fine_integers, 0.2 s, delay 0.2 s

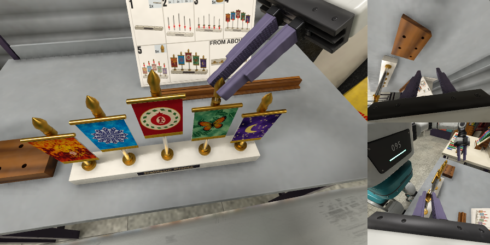R 328 -105 267, -21 72 -67, 96 28 0, 17. L 461 411 163, 42 -53 -74, 78 62 0, 51. Base. Head -10 55. Camera 141 -12 452, 56 -10 -82, -17 -99 0
32771,-10458,26712,-14389,-19101,-6430,1744,46145,41110,16251,10624,22064,-4139,5081,0,0,0,-1724,9603

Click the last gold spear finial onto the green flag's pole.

32691,-10337,26513,-14390,-19102,-6434,144,46148,41111,16251,10624,22064,-4139,5081,-5,1,0,-1718,9602
